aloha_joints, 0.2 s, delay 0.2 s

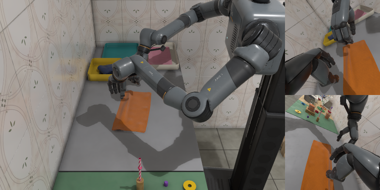R joints 34 58 -53 114 66 -48 -8, 520 -106 973, 1 0 -100, 46 89 0, 34, tips 17 21 123, 26 72 124, 6 72 125, -15 72 121. L joints 36 28 -41 91 54 -63 -14, 599 26 972, 0 1 -100, -49 87 0, 34, tips 17 -22 123, 26 -72 124, 6 -72 124, -15 -72 121. Torso joints 793. Base. Camera 380 1099 1734, 8 -81 -58, -99 -10 0
[0.636, 0.494, -0.719, 1.597, 0.936, -1.101, -0.249, 0.35, 0.017, -0.022, 0.123, 0.026, -0.072, 0.124, 0.006, -0.072, 0.124, -0.015, -0.072, 0.121, 0.590, 1.016, -0.924, 1.996, 1.144, -0.841, -0.138, 0.36, 0.017, 0.021, 0.123, 0.026, 0.072, 0.124, 0.006, 0.072, 0.125, -0.015, 0.072, 0.121, 0.793, 0.000, 0.000, 0.000]

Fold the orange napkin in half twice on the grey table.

[0.775, 0.429, -0.738, 1.445, 1.161, -1.166, -0.550, 0.36, 0.017, -0.022, 0.123, 0.026, -0.073, 0.124, 0.006, -0.073, 0.124, -0.015, -0.073, 0.121, 0.688, 0.962, -0.949, 1.965, 1.341, -0.926, -0.399, 0.36, 0.017, 0.021, 0.123, 0.026, 0.073, 0.124, 0.006, 0.073, 0.125, -0.015, 0.072, 0.121, 0.793, 0.000, 0.000, 0.000]
